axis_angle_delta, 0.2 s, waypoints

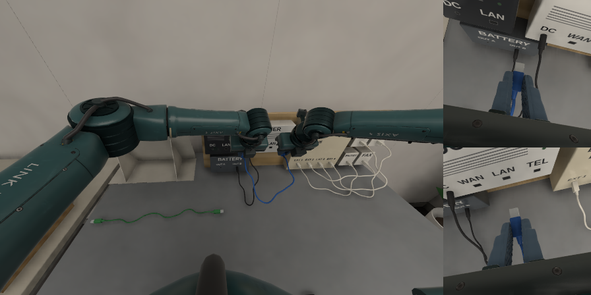R 540 -256 991, 53 0 -85, 0 -100 0, 14. L 543 -104 990, 52 0 -85, 1 -100 0, 14. Base. Camera 116 -4 1336, 80 -4 -60, -5 -100 0

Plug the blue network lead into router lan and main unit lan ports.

right position: 0.0 0.0 0.0; gripper: 0.0
left position: 0.0 0.0 0.0; gripper: 0.0
base: 0.0 -3.1 0.0
